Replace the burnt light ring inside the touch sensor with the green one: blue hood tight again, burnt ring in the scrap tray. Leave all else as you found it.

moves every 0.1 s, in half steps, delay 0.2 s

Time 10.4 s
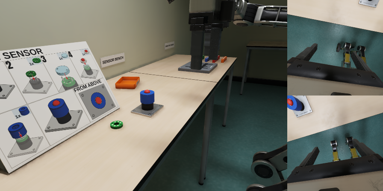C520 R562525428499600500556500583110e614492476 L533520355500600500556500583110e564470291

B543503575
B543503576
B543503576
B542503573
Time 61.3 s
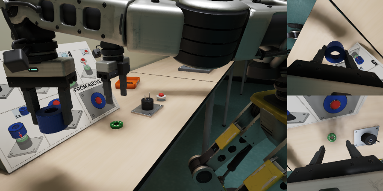C520 R477556394500600501549500587068e514502456 L451545339500600500400500508055e520501318

R498546500
R500530502
R500516500
R500506500
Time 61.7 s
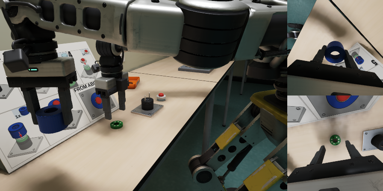C520 R476568392499600500549501587065e514508453 L451545339500600500400500508055e520501318

hold
hold
hold
R500510500
R500520502
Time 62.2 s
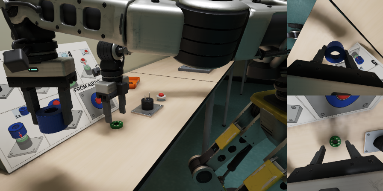C520 R476570392499600500549501587065e514509453 L451545339500600500400500508055e520501318

R500526502
R500526502
R500522500
R500516500
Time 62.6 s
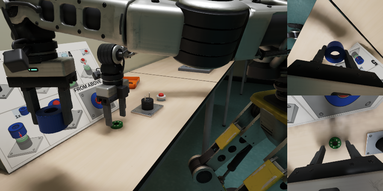C520 R476574392499600500549501587065e514511452 L451545339500600500400500508055e520501318

R500508500
hold
R500500500
R500500500500500500467
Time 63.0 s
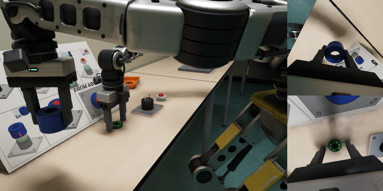C520 R476578392499600500549501587065e515512452 L451545339500600500400500508055e520501318

hold
hold
hold
R500494500
